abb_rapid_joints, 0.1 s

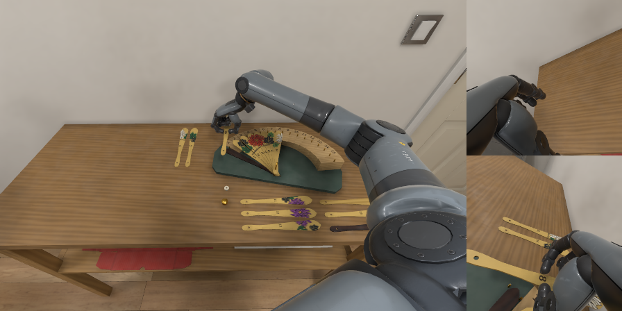R joints 49 58 -41 81 90 -63 -22, 664 -258 85, -8 4 -100, 69 73 -3, 5, tips 17 30 107, 25 60 108, 6 44 66, -13 41 59. L joints 24 61 7 129 60 -103 37, 516 319 295, 0 0 -100, -100 0 0, 96, tips 17 13 122, 29 -106 123, 6 -107 125, -18 -107 121. Torso joints 632. Base. Head -25 46. Camera 123 -34 568, 63 -29 -72, -42 -91 0
T_ROB_R: MoveAbsJ [48.6,57.8,-41.5,81.5,90.0,-62.6,-22.2], vmax, fine, tool0;
T_ROB_R: g_MoveTo 5.0;
T_ROB_R: Set_thumb [16.9,30.3,107.0];
T_ROB_R: Set_index [25.1,59.5,108.4];
T_ROB_R: Set_middle [5.6,44.1,66.4];
T_ROB_R: Set_ring [-13.4,41.4,59.4];
T_ROB_L: MoveAbsJ [24.4,60.7,6.7,128.8,59.8,-102.7,36.7], vmax, fine, tool0;
T_ROB_L: g_MoveTo 96.0;
T_ROB_L: Set_thumb [16.8,12.6,122.0];
T_ROB_L: Set_index [29.1,-106.0,123.5];
T_ROB_L: Set_middle [5.6,-106.9,124.6];
T_ROB_L: Set_ring [-18.0,-107.0,121.0];
Set_torso [632.3];
Set_base [0.0,0.0,0.0];
Set_head [-25.1,45.9];

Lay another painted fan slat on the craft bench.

T_ROB_R: MoveAbsJ [52.8,52.6,-44.8,74.9,90.2,-62.3,-24.4], vmax, fine, tool0;
T_ROB_R: g_MoveTo 1.0;
T_ROB_R: Set_thumb [17.5,32.9,106.1];
T_ROB_R: Set_index [25.2,57.5,107.1];
T_ROB_R: Set_middle [5.6,44.1,66.8];
T_ROB_R: Set_ring [-13.2,41.0,59.4];
T_ROB_L: MoveAbsJ [24.5,60.7,6.7,128.7,59.9,-102.8,36.7], vmax, fine, tool0;
